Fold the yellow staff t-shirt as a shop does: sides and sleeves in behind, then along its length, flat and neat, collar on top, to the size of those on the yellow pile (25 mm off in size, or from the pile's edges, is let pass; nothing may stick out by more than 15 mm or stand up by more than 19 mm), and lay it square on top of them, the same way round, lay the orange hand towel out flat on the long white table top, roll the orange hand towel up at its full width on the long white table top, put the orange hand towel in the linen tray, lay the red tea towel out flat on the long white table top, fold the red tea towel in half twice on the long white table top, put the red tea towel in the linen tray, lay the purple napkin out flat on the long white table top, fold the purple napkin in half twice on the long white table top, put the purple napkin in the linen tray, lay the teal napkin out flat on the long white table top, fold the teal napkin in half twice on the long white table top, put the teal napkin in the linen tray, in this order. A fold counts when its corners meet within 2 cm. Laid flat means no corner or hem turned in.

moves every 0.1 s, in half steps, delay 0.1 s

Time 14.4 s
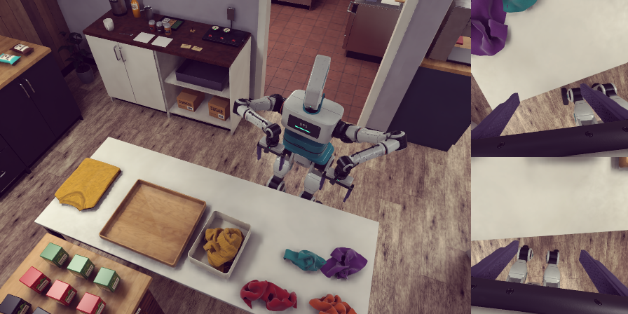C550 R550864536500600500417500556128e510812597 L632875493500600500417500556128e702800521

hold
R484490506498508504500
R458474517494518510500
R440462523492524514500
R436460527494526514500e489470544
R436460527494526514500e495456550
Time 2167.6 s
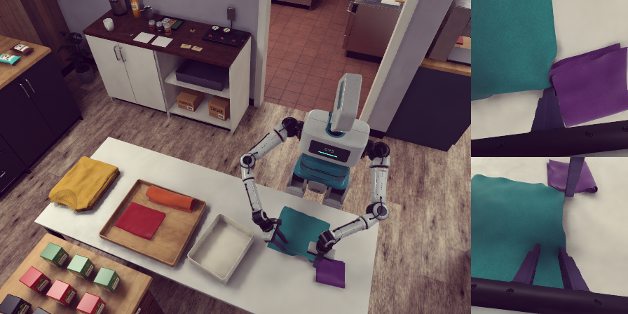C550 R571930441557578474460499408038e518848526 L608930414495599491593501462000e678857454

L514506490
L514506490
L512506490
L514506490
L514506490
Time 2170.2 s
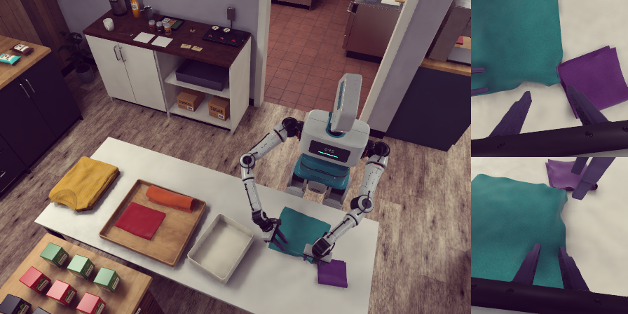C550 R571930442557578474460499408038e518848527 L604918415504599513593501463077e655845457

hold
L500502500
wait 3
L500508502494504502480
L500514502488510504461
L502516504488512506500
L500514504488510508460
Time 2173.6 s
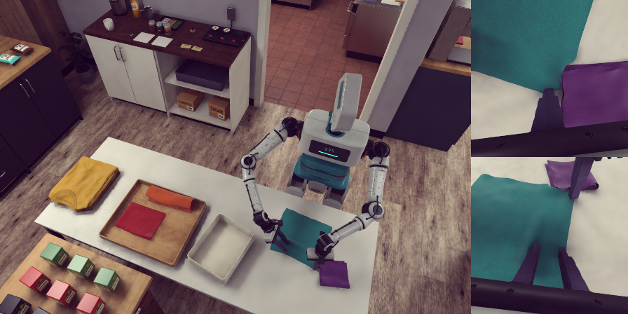C550 R572930440557578474460499408038e519849525 L608930411498600492600501496000e672856455

R496498500 L502502500
R494486500 L500490502
R496474500 L500476502
R498468500 L500468500
R498468504500502500500 L500468500500500500519
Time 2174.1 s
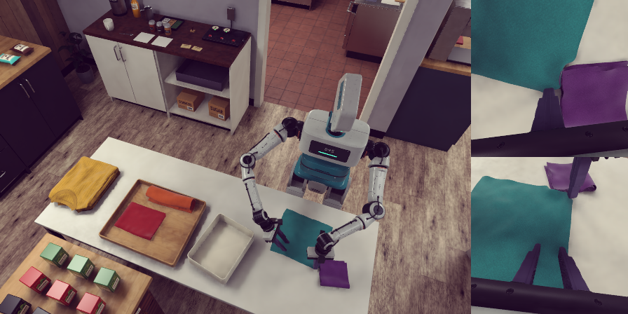C550 R571925440556579474460499408038e517846526 L608926411499600492600501496000e673855454

R480460514502514502500 L500470502504504498500
R462452527506526506500e459444541 L496472504508508498538
R457446533506530506500 L494472504510512500500
R457446533506530506500 L496472504510512500537
R457448533506532508500 L498472504510512498500
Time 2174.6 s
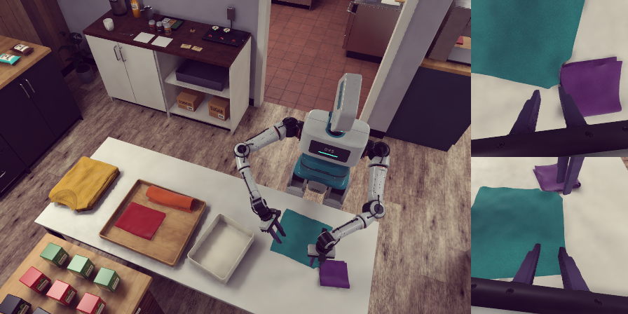C550 R562912447546582466440500420038e508833537 L607918412500600499599500489057e670850453

R457448535506532508500 L496470504510512498519
R457446533506532506500 L496472506512510498500
R459450531508528506500e487456540 L496474504510510500500
R474470518506518504500 L496484502
hold
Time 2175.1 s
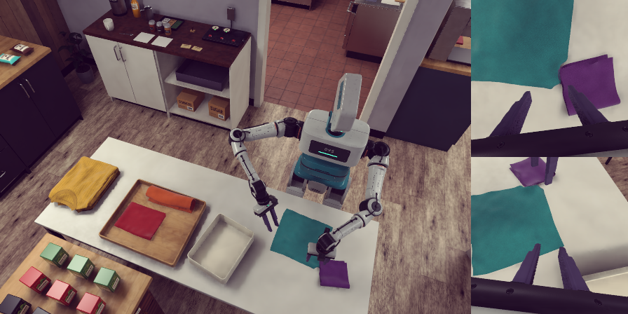C550 R552899455531586460421499438038e503821549 L606911413501600507598501479076e665845453

hold
hold
R510510516504494504504 L512506520500486498503
R521518532506490508500 L523512540500474498495
R527522536508490510500 L527512548498470500500
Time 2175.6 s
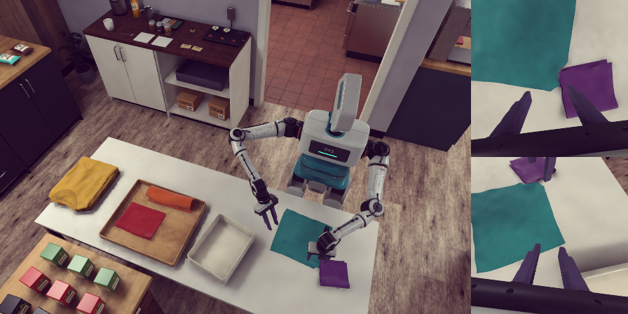C550 R554901458530588463424499435042e503821548 L608912417501600507599500489079e671849452

R527522536508490510500 L527510548498468500489
R525522536508488510500 L527512548500468498500e550522501
R525524536508488510500 L525512548500468498496
R525524536508490510500 L525512548500468500500
R525522536508490510500e508492482 L525510548500470500497
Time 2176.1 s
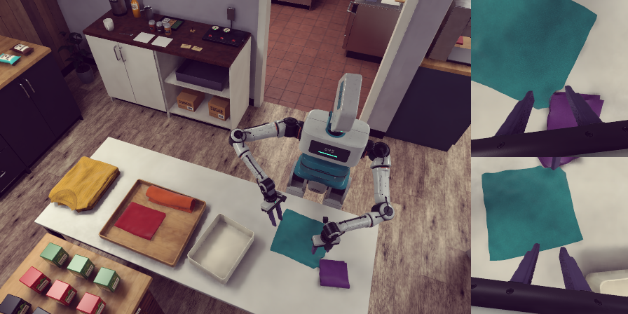C550 R561908468524593473431497428042e504821545 L616915430499600504598500520066e685856453

R525522536508490510500 L527512548502470498500
R525520536508490510500 L527512546502468498497
R523522536508490510500 L525510546500468498500
R525522536508488510504 L525510548498470498497
R525522536508488510500 L525512548500470498500
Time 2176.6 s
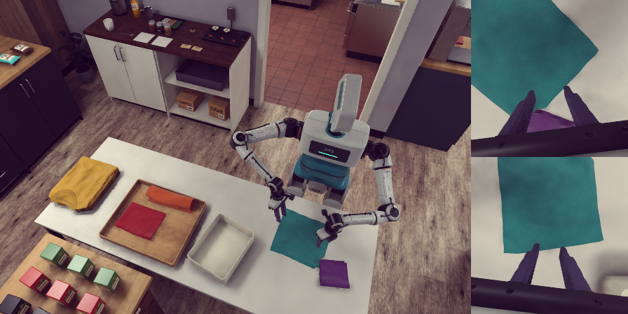C550 R568913478517597482439496421042e507820539 L623918444499600503588500547057e695862456

R525522534508490510500 L525514548500468498500
R525522536508490510500 L525512548500468500500
R523522536508490510500 L525512548500468500495
R525522536508490508500e521500466 L525512546500470498500
R525522534508490508500 L527512546500470498497
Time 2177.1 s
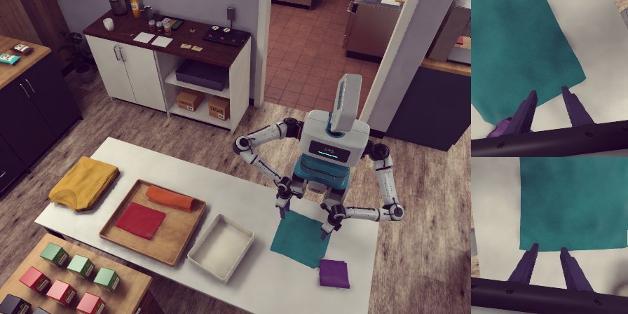C550 R574920488510599491447497415046e511821531 L630921457499600501570500572052e703868460

R525520534508490510500 L527512548500468498500
R525520536508490510500 L527512548500468498497
R523520536508488510500 L525510548498470498500
R521520532508490510500 L523510546498472498500e522502512
R514512520504494506500 L514506528500482500500e514494504
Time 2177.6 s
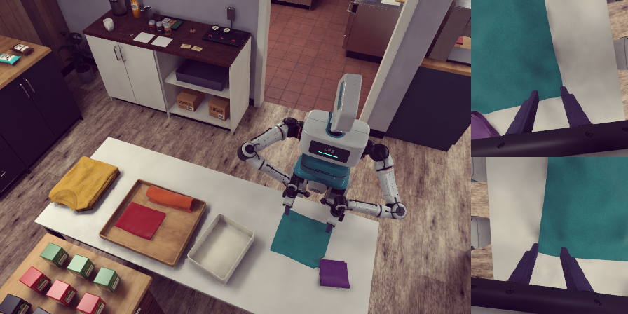C550 R581925497501600499456499410046e518823521 L636924470500600499546501589046e709872465

hold
hold
L500500500
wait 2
R500498500
hold
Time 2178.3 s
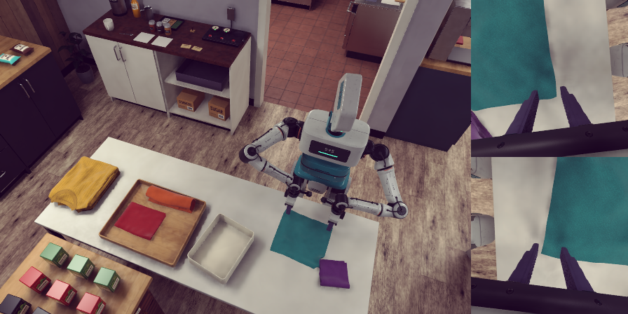C550 R581926498500600499457499410046e519823520 L637924471499600500544500590046e710871465

hold
hold
R494510484 L490510486
R486518470 L480520474
R490522478 L484520480
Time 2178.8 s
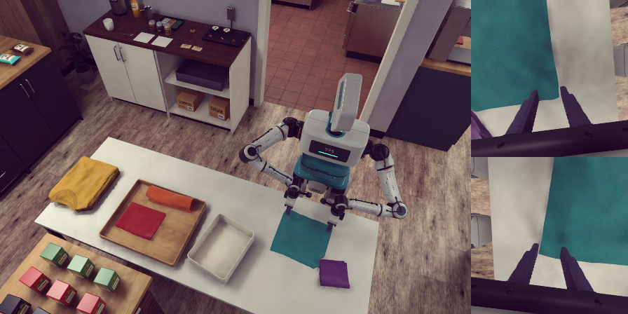C550 R580927495500600499457499410046e519824520 L635927469500600500544500590046e709872465

R496520492 L492518492
R500518500 L500518500
R500516502 L502516502
R502510508 L502508508
R504504514 L504504516500498500500
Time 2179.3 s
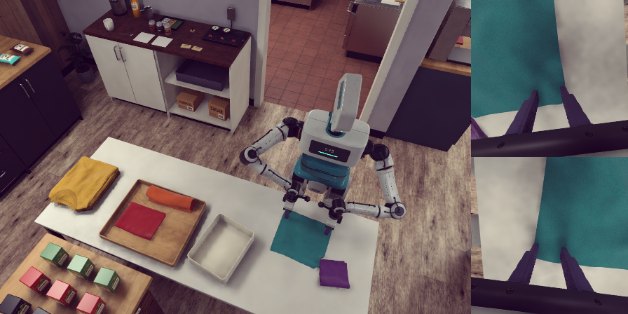C550 R580931494500600499457499410046e519827519 L634930468499600500544500590046e708873466

R504502518500498500500 L506504522
R504502520 L508504524
R504502520 L508504524500498498500
R504502520500498500500 L506504524
R502502520 L506504524
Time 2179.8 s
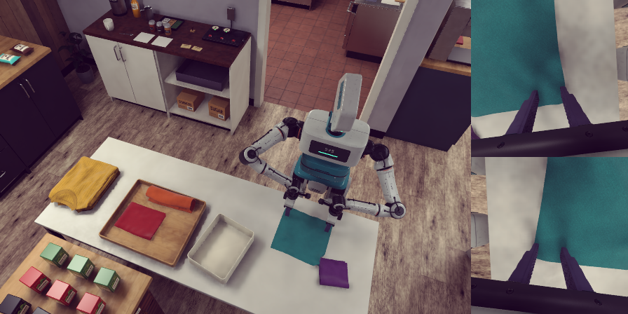C550 R581931499500600499458499409046e519827520 L636930474500600499542501591046e709874467

R502502520 L506504524500498500500
R502502520502498500500 L508504524
R504502520e502498498 L508504524502498500500
R504502520 L506504522
R504500518500498500500 L506502522500498500500
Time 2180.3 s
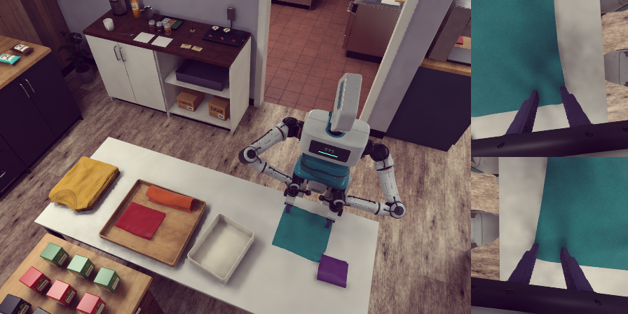C550 R582931504500600499459500409046e518827520 L637930480500600500541500591046e710875469

R502490516 L506490518
R502478510 L504478510
R504470508 L504472506e496484482
R504472508 L502472506e496476476
R502482504 L502482504e498482484
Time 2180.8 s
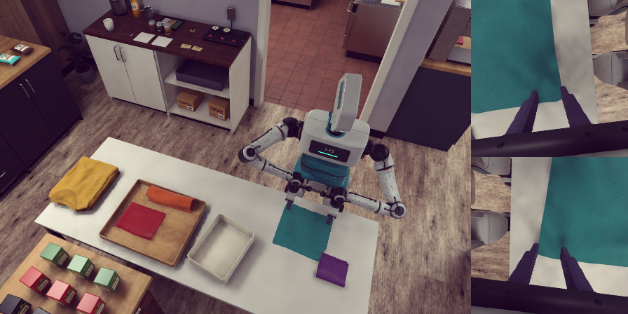C550 R583926507501600499460500408046e517824522 L639925483499600500540501592046e710873466

R502494500
hold
hold
R500508504 L504508502
R502514506 L506514504
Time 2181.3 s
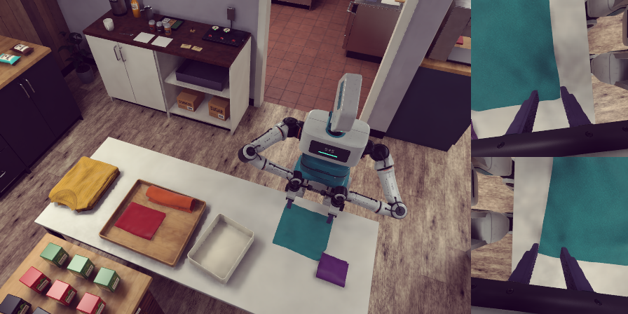C550 R583926508501600500460500408046e517824522 L639925483500600500540500592046e710872466

R504516506 L508516504
R504516506 L508516502
R502516504 L504516502
R500516500 L500516500
R498516500 L500516500
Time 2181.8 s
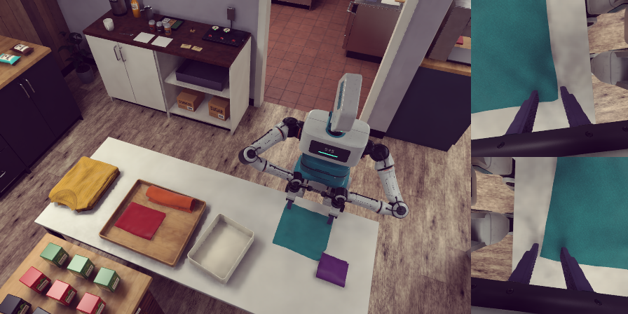C550 R584930509501600500460500408046e518828521 L640929484500600500540500592046e712873467

R498514500500500500493 L500514500500500500493
R498508496 L500508498
R498506492500500500486 L498506494500500500486
R496506490 L498506492
R496506492500500500479 L496506492502500498490
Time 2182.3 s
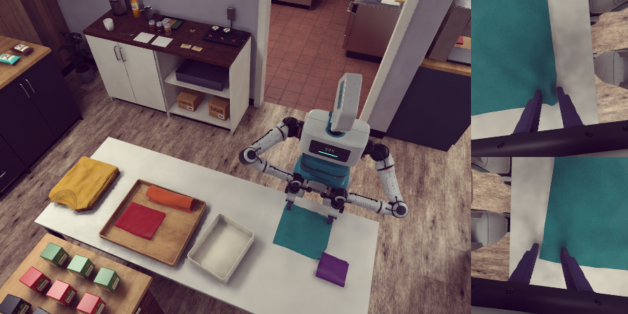C550 R584932508500600499460499408046e518829520 L640930483499600499540501591031e712873467

R496506492 L496506490502500498490
R496506490502500500471 L498506492502500500495
R496506492 L498508492
R496506494502500498492 L498508492500500500493
R496506492 L496506490
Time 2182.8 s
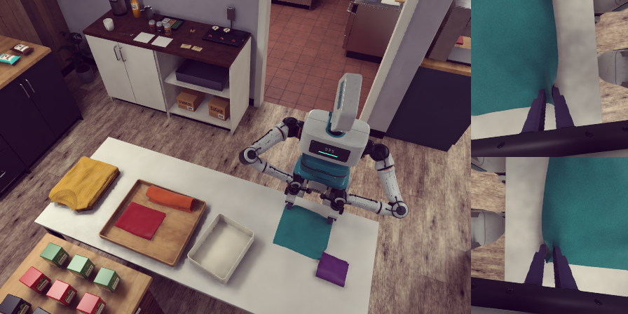C550 R583932505500600499460499408008e518828521 L639930481499600499540501591007e712872467

R496506494500500500495 L496506492502500500495
R496506490e502494496 L496508490
R496506490 L498508490
hold
R498504496
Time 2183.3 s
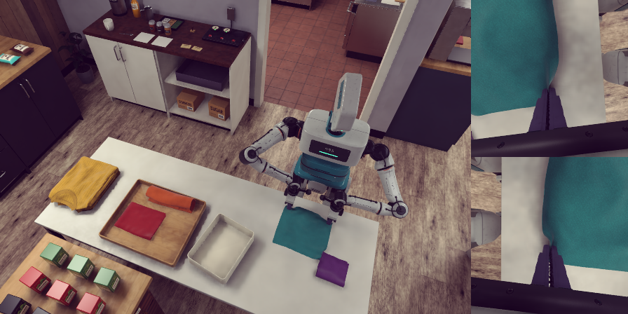C550 R582932504500600499460499408003e519827520 L638930479499600500541500591002e711872466

L500506496
R498504498
hold
hold
R496488494504500498500 L498492494502500498500
R494474488506500496500 L496476488506500496500
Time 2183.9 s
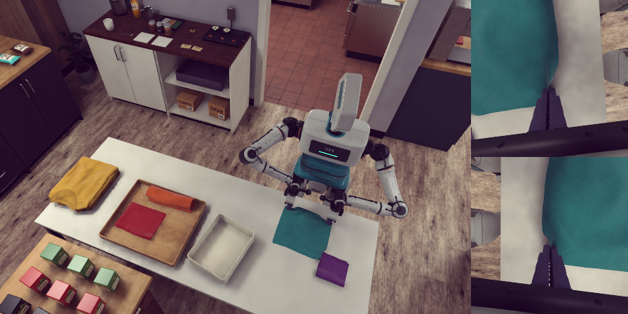C550 R582931504500600500460500408002e518826520 L638930479500600500541500591002e711872466

R494466486506502496500 L494464486506500496500
R494464486506500498500 L494464486506500498500
R490462478510500498500 L490464478510500496500e484468472
R485464468512500496500 L485464468512500494500e477458464
R483466462512500494500 L483462464512500496500e475452464
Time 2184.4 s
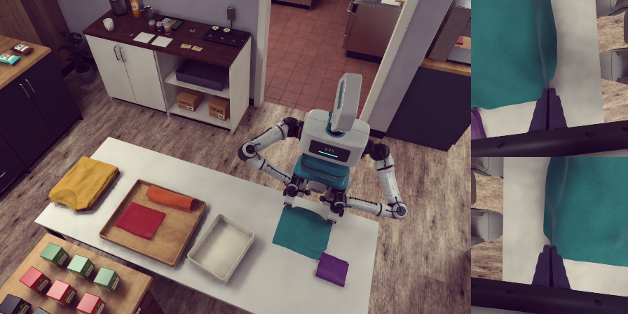C550 R580921499503600507460508409002e517820523 L636921474503600507540492591002e706865459

R483466462512500494500 L485466464512500496500e478456470
R485474462512500496500 L485476464512500496500e478462476
R483486460510500496500 L485486464510500496500e476468480
R481494462510500496500 L483492464510500496500e474476484
R481494462510500496500 L483492462508500496500
